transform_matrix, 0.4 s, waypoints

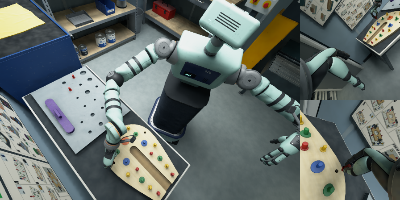R 681 -250 85, 0 0 -100, 100 2 0, 3, tips 12 31 105, 18 48 106, 3 46 105. L 459 306 322, 0 0 -100, -91 42 0, 81, tips 13 10 103, 18 -89 104, 3 -90 105. Base. Camera 743 -134 794, -54 -8 -84, -34 93 13
right matrix: -0.022 1.000 -0.003 0.681 1.000 0.022 0.000 -0.250 0.000 -0.003 -1.000 0.085; gripper: 0.003; thumb: 0.012 0.031 0.105; index: 0.018 0.048 0.106; middle: 0.003 0.046 0.105
left matrix: -0.422 -0.907 -0.003 0.459 -0.907 0.422 -0.001 0.306 0.002 0.002 -1.000 0.322; gripper: 0.081; thumb: 0.013 0.010 0.103; index: 0.018 -0.089 0.104; middle: 0.003 -0.090 0.105
base: 0.000 0.000 0.000

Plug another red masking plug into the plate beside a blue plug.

right matrix: -0.020 1.000 0.002 0.681 1.000 0.020 0.002 -0.248 0.002 0.002 -1.000 0.066; gripper: 0.000; thumb: 0.014 0.041 0.102; index: 0.017 0.039 0.103; middle: 0.003 0.044 0.104
left matrix: -0.423 -0.906 -0.005 0.459 -0.906 0.423 0.005 0.306 -0.002 0.006 -1.000 0.322
